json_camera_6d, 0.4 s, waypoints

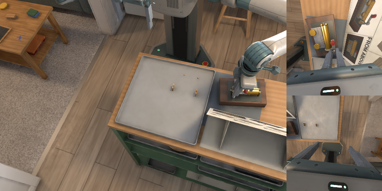R -34 -308 1049, 14 46 88, -89 -33 31, 128. L 395 -20 1081, 3 45 89, -12 89 -45, 15. Camera 1955, -14 -47 -87
{"right": {"position": [-0.034, -0.308, 1.049], "rotation": [-0.429, 0.825, -0.368, -0.893, -0.325, 0.311], "gripper": 0.128}, "left": {"position": [0.395, -0.020, 1.081], "rotation": [0.992, 0.090, -0.084, -0.118, 0.887, -0.447], "gripper": 0.015}}

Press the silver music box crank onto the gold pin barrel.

{"right": {"position": [-0.034, -0.308, 1.049], "rotation": [-0.429, 0.825, -0.368, -0.893, -0.325, 0.312], "gripper": 0.128}, "left": {"position": [0.396, -0.017, 1.087], "rotation": [0.991, 0.096, -0.089, -0.125, 0.884, -0.450], "gripper": 0.000}}
